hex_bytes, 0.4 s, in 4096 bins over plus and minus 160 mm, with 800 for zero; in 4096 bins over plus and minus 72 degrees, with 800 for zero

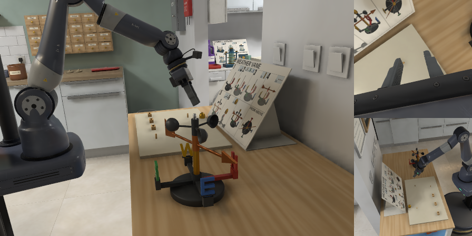R 52 239 943, 41 88 -22, -17 -17 -97, 44. Base. Camera 399, -2 30 95, 100 5 0

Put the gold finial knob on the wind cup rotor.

7CE2AC8868C172467B996800800800
